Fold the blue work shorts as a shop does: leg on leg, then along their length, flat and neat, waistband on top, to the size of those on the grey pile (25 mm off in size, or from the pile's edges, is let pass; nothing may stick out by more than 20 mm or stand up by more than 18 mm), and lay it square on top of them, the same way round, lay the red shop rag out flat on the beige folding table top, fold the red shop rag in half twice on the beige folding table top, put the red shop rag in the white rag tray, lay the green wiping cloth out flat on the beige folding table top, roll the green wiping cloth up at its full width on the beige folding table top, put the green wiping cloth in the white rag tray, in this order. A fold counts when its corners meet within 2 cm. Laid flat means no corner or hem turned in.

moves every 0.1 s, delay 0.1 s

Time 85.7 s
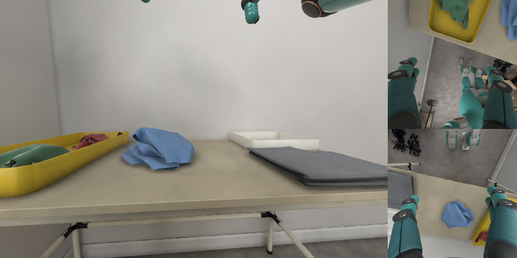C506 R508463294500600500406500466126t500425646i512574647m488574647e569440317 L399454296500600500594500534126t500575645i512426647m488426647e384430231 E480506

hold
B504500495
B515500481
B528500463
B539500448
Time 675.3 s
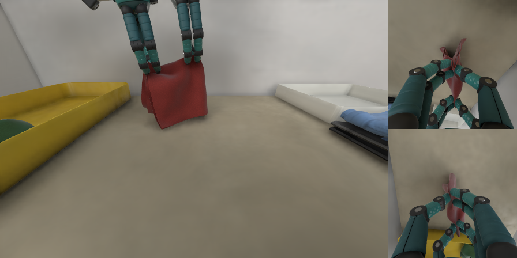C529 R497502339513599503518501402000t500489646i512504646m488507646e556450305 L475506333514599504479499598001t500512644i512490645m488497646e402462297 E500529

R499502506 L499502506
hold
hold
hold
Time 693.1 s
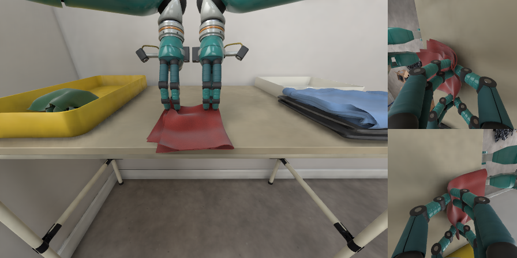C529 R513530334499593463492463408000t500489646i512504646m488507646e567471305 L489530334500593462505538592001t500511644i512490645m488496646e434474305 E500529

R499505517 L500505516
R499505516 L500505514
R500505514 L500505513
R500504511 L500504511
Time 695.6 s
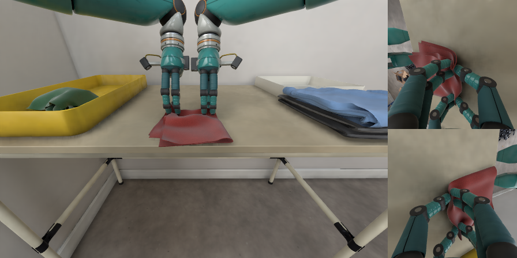C529 R512535338500593462491463408000t500489645i512504646m488507646e562473305 L489534337500593462505538592001t500511644i512490645m488496646e437476305 E500529

R500501495 L500500496
L500500498
R500500500
R500500500499500500500
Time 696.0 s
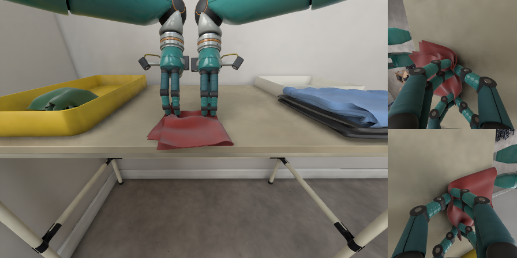C529 R512535336500593462490463408000t500489645i512504646m488507646e564474305 L489534335500592462505538592001t500511644i512490645m488496646e436476305 E500529

hold
hold
R500499498 L500500498
R501498496501500501500 L500500495501500500500
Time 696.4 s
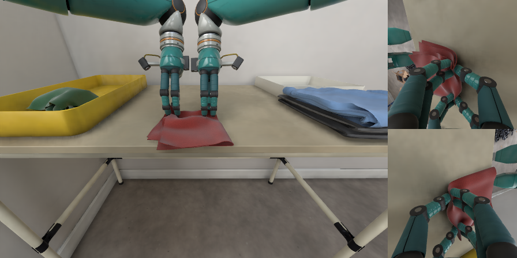C529 R512535336500592462490462408000t500489645i512504646m488507646e564474305 L489534335500592462505538592001t500511644i512490645m488496646e436476305 E500529

R501499496 L500501494
R500499496 L500501495
hold
hold
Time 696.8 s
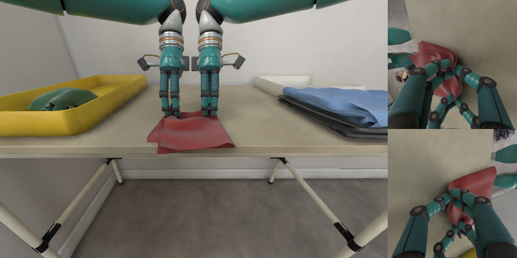C529 R512534335499593463491463408000t500489646i512504646m488507646e566474305 L489535333500593463505537593001t500511644i512490645m488496646e433476305 E500529

L500500500
hold
Rt500513494
Rt500508496i500496497m500496498 Lt500486493i500507496m500511494
Rt500499499i500506500m500504500 Lt500498499i500499500m500497499
Rt500493500i500513500m500510501 Lt500507501i500493501m500487500
Rt500492501i500514501m500511501 Lt500508502i500492502m500486501
Rt500492501 Lt500509502i500493502m500487501
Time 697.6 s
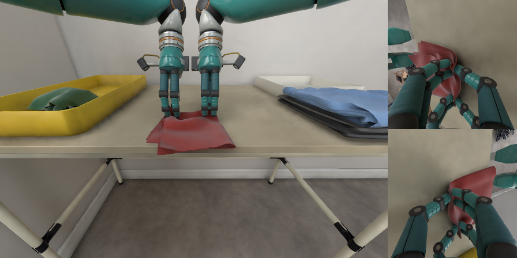C529 R512534334499593462491463408004t500488645i512508646m488510646e566474305 L489534333500593463505537593005t500512644i512488645m488493646e433476305 E500529

Rt500497500i500505500m500504500 Lt500504501i500497501m500494500
Ri500501500m500501500
hold
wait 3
R500496501 L500496501
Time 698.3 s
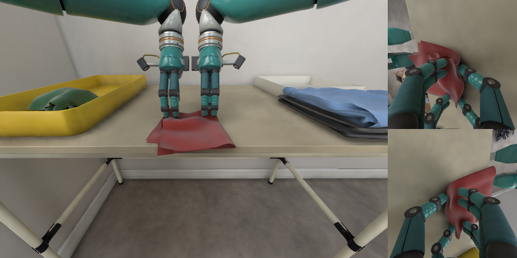C529 R512534334499593462491463408020t500481645i512518647m488518647e567473305 L489535333500593463505537593021t500520646i512482647m488482646e433476305 E500529

R501492502501500500500 L500492503501500500500
R501488504 L501488505
R501486505501499500500 L501485506502500500500
R500484506502499500500e499487501 L501483506
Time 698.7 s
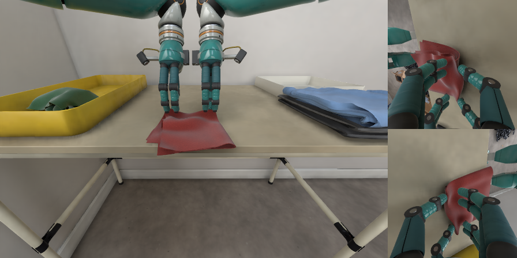C529 R513530336499593463491464407020t500481645i512518647m488518647e567472305 L489531335500593464505536593021t500520646i512482647m488482646e434475305 E500529

R501484505502500500500 L500484505501500501500
R501486504 L501487505
R500490503501500500500 L500491504501501500500
L500495502
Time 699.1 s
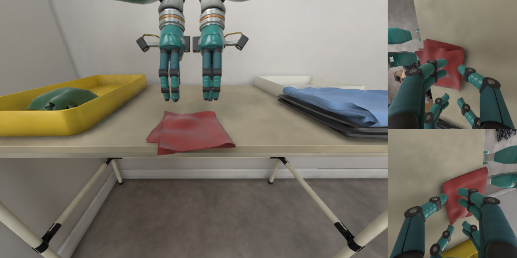C529 R513524338499594466491466407020t500481645i512518647m488518647e567467306 L490524337499594465505535594021t500520646i512482647m488482646e435471306 E500529

R500499501
hold
hold
R505497500501500501500 L501497498503499500500t500504500i500496500m500496501
R510494499503501502500 L502494495506499500500t500512500i500487500m500488501
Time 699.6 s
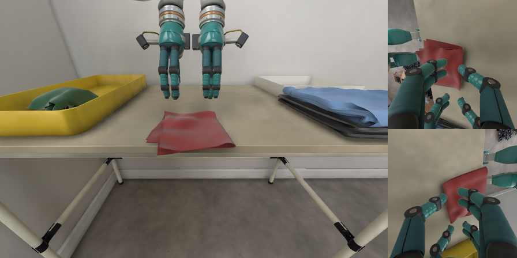C529 R513523338499594466491466406020t500481645i512518647m488518647e566466306 L489523337499594466506534594021t500520646i512482647m488482646e435470306 E500529

R516492498506501503500 L502491492509499500500t500514500i500485500m500486500
R520490497507501504500 L503491489512498500500
R522488496508501505500 L503491486514498500500e479490496
R523489496508501505500 L503492484514498500500
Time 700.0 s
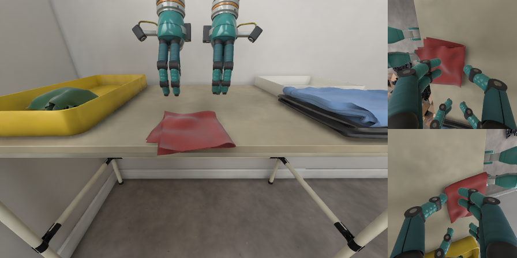C529 R519520338495596474492473404020t500481645i512518647m488518647e578465304 L491520334500598479504521598046t500532646i512469647m488470647e428468305 E500529

R522490494508501505500 L504494483515498500500
R520493492508501505500 L505497482515498500500
R518495491508501505500 L506498481514498500500
R517497490507501505500e531495483 L506499480514498500500
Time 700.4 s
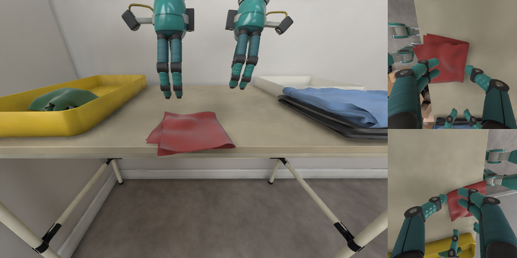C529 R529516335487598487492486401020t500481645i512518647m488518647e595463298 L492518327500600503501497600050t500534646i512467647m488467646e421465303 E500529

R515499489505500506500 L507503478514499500500
R515500487503500507500 L507505477514499500500
R514501483502500507500 L509509475514499500500
R513500481502500507500 L510513474514499500500
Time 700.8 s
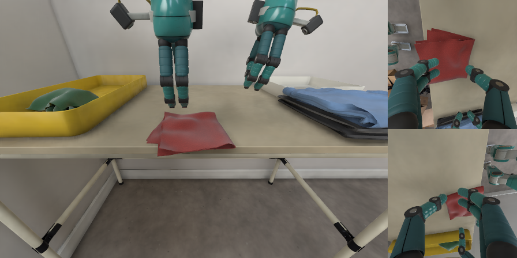C529 R535515330478598496492494401020t500481645i512518647m488518647e609462290 L495519318500597525499475597050t500534646i512467647m488467646e420464303 E500529

R512501479501501507500 L510515473513499500500
R510500479501501506500 L508515475512499500500
R507500483501500504500 L507514479510499500500
R504500487501500503500 L505511484507499500500
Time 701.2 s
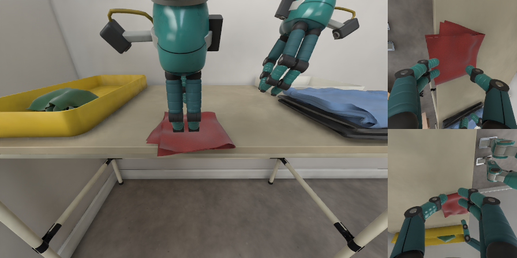C529 R540515321469595499491496400020t500481645i512518647m488518647e620462280 L499524307500590544497456590050t500534646i512467647m488467646e428468305 E500529

R502500493500500502500 L503506492
hold
L499500500500500500500
hold
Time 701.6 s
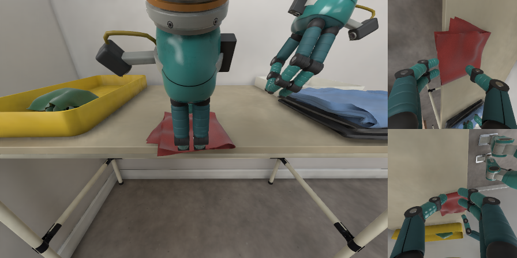C529 R541515318466594500491496400020t500481645i512518647m488518647e623462276 L501527303499587550496450587050t500534646i512467647m488467646e433471305 E500529

L500500500
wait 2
R500500501
hold
R500501501
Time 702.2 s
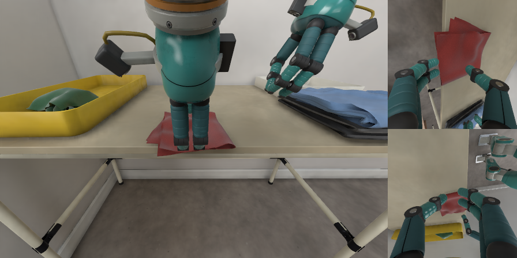C529 R541515318466594499491496400020t500481645i512518647m488518647e623462276 L501527303500587550496450587050t500534646i512467647m488467646e433471305 E500529

hold
R500500500
hold
L500501500
L500503500
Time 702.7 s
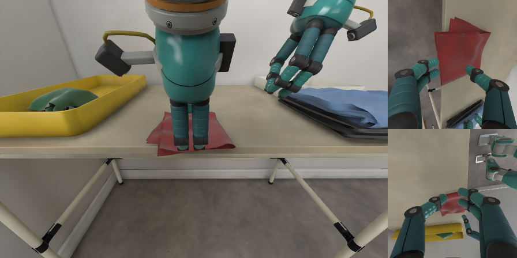C529 R541515318466594499491496400020t500481645i512518647m488518647e623462276 L501527303500587550496450587050t500534646i512467647m488467646e433471305 E500529

L500504499501499500500e502498501
L499505498
L500505498501500499500e502496501
Re501497499 L500506499501500499500
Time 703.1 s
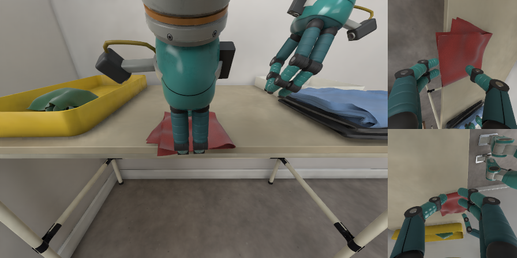C529 R542515318466594499491496400020t500481645i512518647m488518647e623462276 L501529303499586551495449586050t500534646i512467647m488467646e434471306 E500529

L499505499502499499500e502497500
L499505499
L500506500
L500506500501500500500
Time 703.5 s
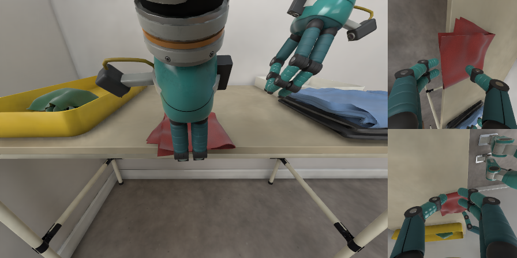C529 R541515318466594499491496400020t500481645i512518647m488518647e623461276 L500532302500585553494447585050t500534646i512467647m488467646e435470306 E500529

L499506500
L499506500501499500500
L500505500
L501505500501500499500
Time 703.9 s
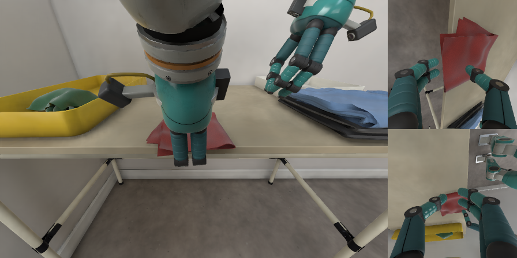C529 R541515318466594499491496400020t500481645i512518647m488518647e623461276 L500534302500584554493446584050t500534646i512467647m488467646e435472306 E500529

L500505501
L500505501500500500500
L500505502e501499501
L500505502
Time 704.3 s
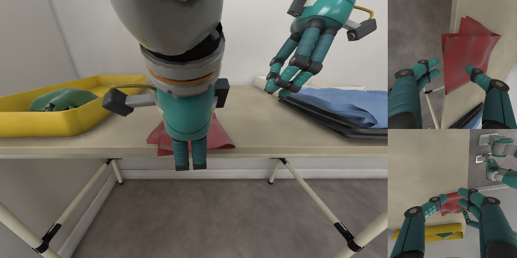C529 R541515318466594499491496400020t500481645i512518647m488518647e623461276 L500537303500584555493446584050t500534646i512467647m488467646e435473305 E500529

L500504503
L500502505
L500501505
L500500505
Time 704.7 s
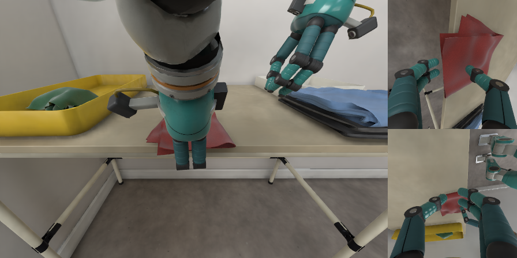C529 R541515318466594499491496400020t500481645i512518647m488518647e623461277 L500537305500584555493446584050t500534646i512467647m488467646e435473306 E500529

L500500505
L500500505
L500500505
L500499504
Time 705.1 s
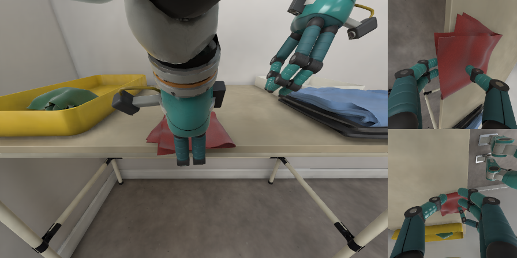C529 R541515318466594499491496400020t500481645i512518647m488518647e623461277 L500538307500584554493446584050t500534646i512467647m488467646e434472306 E500529

L500497502
L500496500
L500495500
L500494500
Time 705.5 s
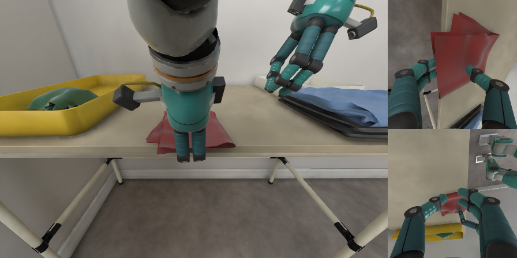C529 R541515318466594499491496400020t500481645i512518647m488518647e623461276 L500536308500584554493446584050t500534646i512467647m488467646e434471306 E500529

L500494500
L500495501
L500495501
L500494501
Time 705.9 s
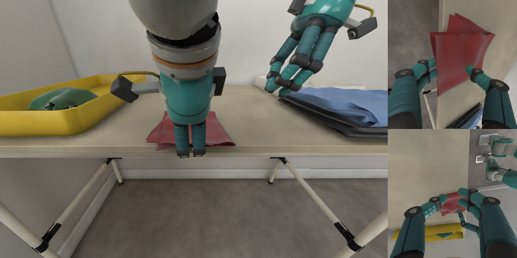C529 R541515318466594499491496400020t500481645i512518647m488518647e623461277 L500534308500584554493446584050t500534646i512467647m488467646e433470306 E500529

L500494501
L500495501
L500495501
L500495502
